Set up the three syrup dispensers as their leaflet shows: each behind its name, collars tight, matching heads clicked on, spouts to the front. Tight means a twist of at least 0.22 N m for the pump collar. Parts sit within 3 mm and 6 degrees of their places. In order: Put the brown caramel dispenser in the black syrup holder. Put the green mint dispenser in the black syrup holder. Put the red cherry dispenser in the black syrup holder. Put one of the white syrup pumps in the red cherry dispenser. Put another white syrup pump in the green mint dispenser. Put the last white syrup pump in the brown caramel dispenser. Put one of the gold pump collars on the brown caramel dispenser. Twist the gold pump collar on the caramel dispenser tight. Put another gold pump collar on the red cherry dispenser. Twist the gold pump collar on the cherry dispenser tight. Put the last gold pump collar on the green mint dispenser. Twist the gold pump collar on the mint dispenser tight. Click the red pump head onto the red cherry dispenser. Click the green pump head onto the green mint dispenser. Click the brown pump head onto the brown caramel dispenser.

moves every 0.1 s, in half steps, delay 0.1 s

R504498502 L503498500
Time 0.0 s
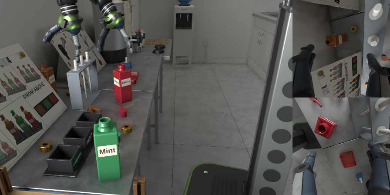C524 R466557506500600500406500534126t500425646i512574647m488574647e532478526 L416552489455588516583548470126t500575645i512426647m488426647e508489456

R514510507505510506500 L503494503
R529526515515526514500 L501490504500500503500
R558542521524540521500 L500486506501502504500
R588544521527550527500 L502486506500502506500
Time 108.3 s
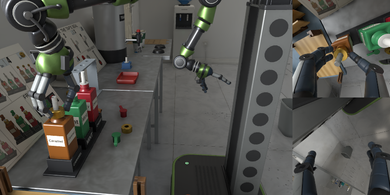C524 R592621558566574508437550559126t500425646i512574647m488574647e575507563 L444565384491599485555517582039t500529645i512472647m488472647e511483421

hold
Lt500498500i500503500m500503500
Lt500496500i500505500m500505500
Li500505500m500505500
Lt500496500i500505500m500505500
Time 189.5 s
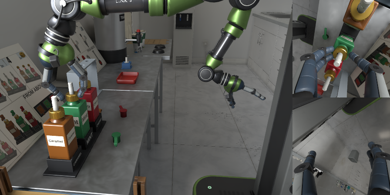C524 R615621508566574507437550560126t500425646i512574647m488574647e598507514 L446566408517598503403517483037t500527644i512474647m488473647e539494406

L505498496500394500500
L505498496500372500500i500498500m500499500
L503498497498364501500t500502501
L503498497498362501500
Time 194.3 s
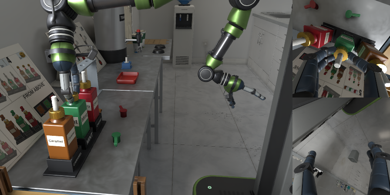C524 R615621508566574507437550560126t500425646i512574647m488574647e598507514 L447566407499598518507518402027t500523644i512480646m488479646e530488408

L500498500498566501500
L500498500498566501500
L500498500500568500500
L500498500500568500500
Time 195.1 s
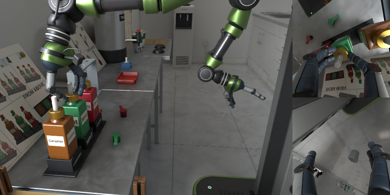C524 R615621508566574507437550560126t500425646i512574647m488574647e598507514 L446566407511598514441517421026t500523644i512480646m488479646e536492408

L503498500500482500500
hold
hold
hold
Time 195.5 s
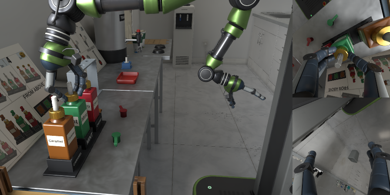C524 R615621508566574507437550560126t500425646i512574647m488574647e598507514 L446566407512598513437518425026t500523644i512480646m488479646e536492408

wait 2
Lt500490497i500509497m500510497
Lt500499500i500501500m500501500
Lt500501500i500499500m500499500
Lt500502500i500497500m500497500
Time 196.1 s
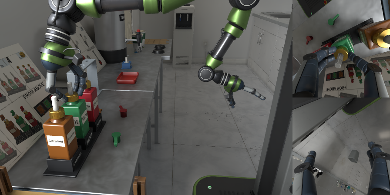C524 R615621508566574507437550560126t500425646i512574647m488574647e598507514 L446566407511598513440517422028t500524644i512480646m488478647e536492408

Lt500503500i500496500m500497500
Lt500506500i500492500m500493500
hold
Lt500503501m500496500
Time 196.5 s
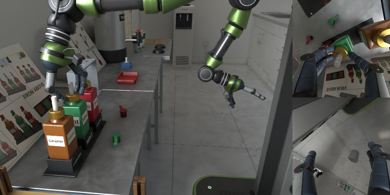C524 R615621508566574507437550560126t500425646i512574647m488574647e598507514 L446566407511598514440518422039t500529645i512473647m488472647e536492408

hold
hold
L503482500
L503450500
L505416506501490502500
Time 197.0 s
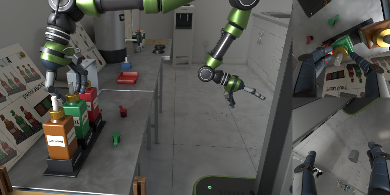C524 R615621508566574507437550560126t500425646i512574647m488574647e598507514 L446565407511598513440517422044t500531646i512470647m488470647e536492408

L510392515505474503500
L522396534511452506500
L533418556516430512500
L541450573522412516500
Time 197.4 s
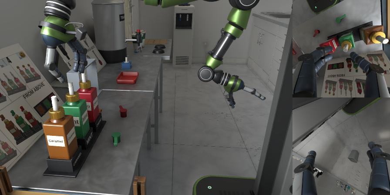C524 R615621508566574507437550560126t500425646i512574647m488574647e598507514 L448549410506598518453519414044t500531646i512470647m488470647e539494408

L543476582523402517500
L544498584524398516500
L543512582523398514500
L542524578523398511500
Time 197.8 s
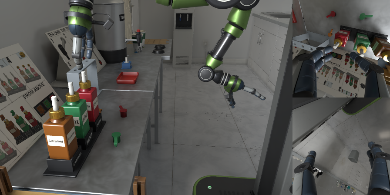C524 R615621508566574507437550560126t500425646i512574647m488574647e598507514 L454545424483594528502529404044t500531646i512470647m488470647e547498411

L540534576524398509500
L542544572525396504500
L542552569524396500500
L543558564523396493500
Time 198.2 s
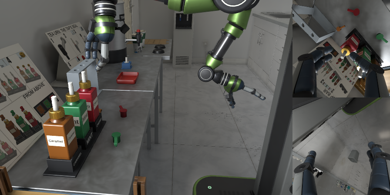C524 R615621508566574507437550560126t500425646i512574647m488574647e598507514 L460551437462589524551542425044t500531646i512470647m488470647e555501413

L543562561521398487500
L545566557518398479500
L546566553516400473500
L547564544512404463500
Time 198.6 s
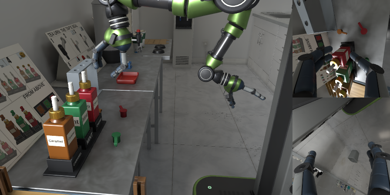C524 R615621508566574507437550560126t500425646i512574647m488574647e598507514 L466560446458590512583544464044t500531646i512470647m488470647e556501416

L549562537509408455500
L545554530506418455500
L537544521503430458500
L526530512502450469500
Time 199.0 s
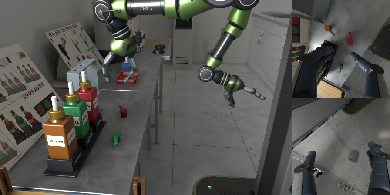C524 R615621509566574507437550559126t500425646i512574647m488574647e598507514 L475572453479598498596521520044t500531646i512470647m488470647e550498419

L515516505503470482500
hold
hold
hold
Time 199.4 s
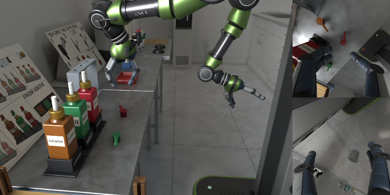C524 R615621508566574507437550560126t500425646i512574647m488574647e598507514 L477575454490599496592511537044t500531646i512470647m488470647e545496420

hold
R502504499e497504500 L502502499
R500516500e497518500 L502516499e497516503
R500536500e493534501 L502534499e496532501
R500554500e479548500 L502552499e494544502
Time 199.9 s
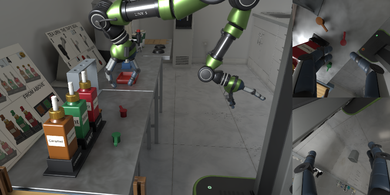C524 R615621508566574507437550559126t500425646i512574647m488574647e598508514 L477575454490599496592510537044t500531646i512470647m488470647e545497420

R502564499e463552500 L502562499e494550502
R502562499e469554501 L503562500e496552501
R502554499e500554500 L503552500e498554501
R502538499e537552500 L503536500e503552500
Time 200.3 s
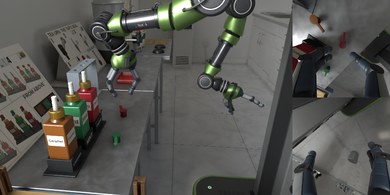C524 R615631508566574507437550560126t500425646i512574647m488574647e593516514 L477585454490599496592510537044t500531646i512470647m488470647e544504420

R503520500
hold
hold
hold
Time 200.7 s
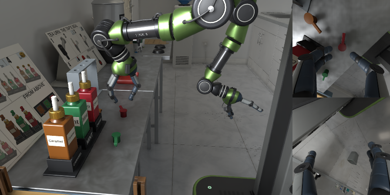C524 R615636508566574507437550559126t500425646i512574647m488574647e598522514 L477589454490599496592511537044t500531646i512470647m488470647e545511420

hold
hold
L502526499500502500500
L503552497
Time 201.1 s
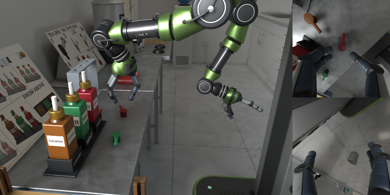C524 R615636509566574507437550560126t500425646i512574647m488574647e598522514 L477590454490599496592510537044t500531646i512470647m488470647e545511420

L505568496
L503566497500502500500
L502554499
L502540499
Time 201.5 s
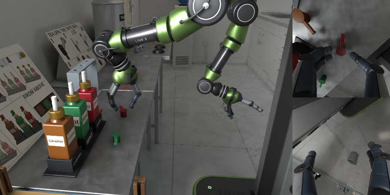C524 R615636509566574507437550560126t500425646i512574647m488574647e598522514 L478599454491599496593510536044t500531646i512470647m488470647e541509421

L502522499
hold
L502502499
hold
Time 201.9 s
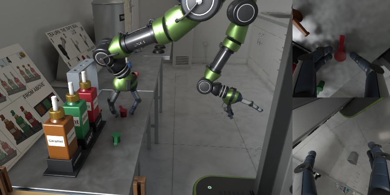C524 R615636509566574507437550559126t500425646i512574647m488574647e598522514 L477604453491599496593510535044t500531646i512470647m488470647e538507423

hold
Lt500501500
Lt500495500i500505500m500506500
hold
Li500505500m500506500
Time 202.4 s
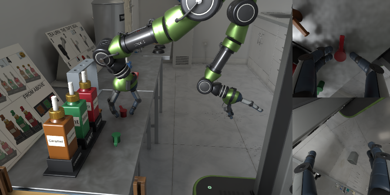C524 R615636509566574507437550560126t500425646i512574647m488574647e598522514 L477604453491600496593510535039t500529645i512472647m488473647e538506423

Lt500495500i500505500m500506500
Lt500495500i500505500m500506500
Lt500495500i500505500m500506500
Lt500495500i500505500m500506500
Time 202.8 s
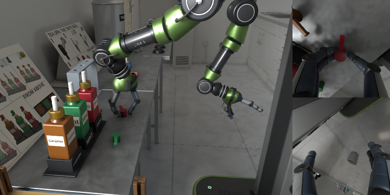C524 R615636509566574507437550560126t500425646i512574647m488574647e598522514 L477604453491599496593510535027t500523645i512478647m488480647e538506423

Lt500495500i500505500m500506500
Lt500495500i500505500m500506500
Lt500501500i500505500m500501499
Lt500499500i500501500m500502499
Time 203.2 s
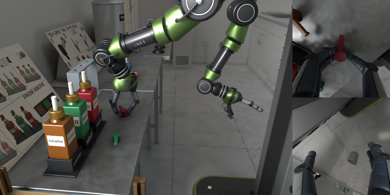C524 R615636509566574507437550560126t500425646i512574647m488574647e598522514 L477604453490599496593510535018t500519646i512483647m488485648e538506423

Lt500490497i500506498m500508497
Lt500482492i500511495m500514495
Li500512495m500514495
L502480499500504503500t500484493i500513495m500514495
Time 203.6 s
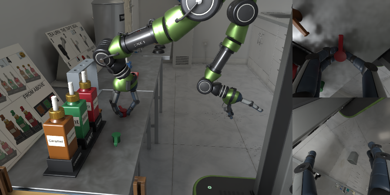C524 R615636509566574507437550560126t500425646i512574647m488574647e598522514 L477604453490599496593510535014t500516645i512484646m488486647e538506423

L500450497501514507500
L496422493503530519500i500514494m500515494
L492406485505550536500t500483493i500515494m500516494
L488404481505562554500t500480491i500518492m500518492
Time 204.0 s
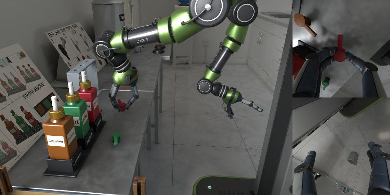C524 R615636509566574507437550559126t500425646i512574647m488574647e598522514 L476596453484599499595516526013t500516644i512484646m488486647e544510421

L486410475503570570500t500479491m500519492
L482414473497576572500
L476412470485584561500
L469408468471590549500
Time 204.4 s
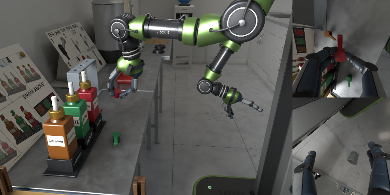C524 R615636509566574507437550560126t500425646i512574647m488574647e598522514 L473582450452587513587549490013t500516644i512485646m488487646e563519414

L462408466459594536500
L460408463453594525500
L456408462449594518500
L456410462449592505500
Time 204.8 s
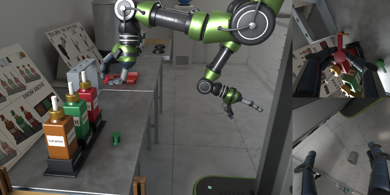C524 R615636509566574507437550560126t500425646i512574647m488574647e598522514 L466566444445580524556556439013t500516644i512485646m488487646e568520412

L454418463450588480500
L449422463452582457500
L443426459457578442500
L440440459464574441500
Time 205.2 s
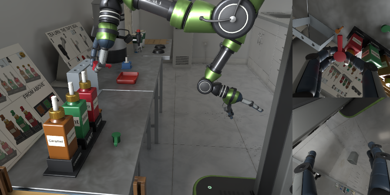C524 R615636508566574507437550560126t500425646i512574647m488574647e598522514 L458553438467592523521531407013t500516644i512485646m488487646e556517415

L446472460473566452500
L460498466484552466500
L479508476491532481500
hold
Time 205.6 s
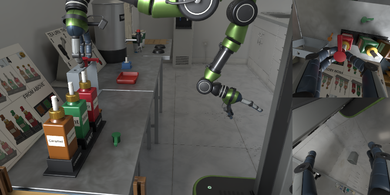C524 R615636509566574507437550559126t500425646i512574647m488574647e598522514 L450549432500599515492515401013t500516644i512485646m488487646e535506419

hold
hold
L501500502500500503500
hold
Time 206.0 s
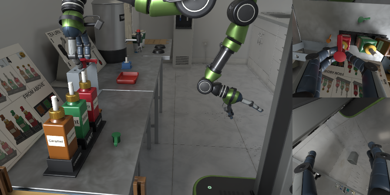C524 R615636508566574507437550560126t500425646i512574647m488574647e598522514 L450550431503599514489514402013t500516644i512485646m488487646e533504419

hold
L501506502497510503500
L501514502494518502500
L501520502
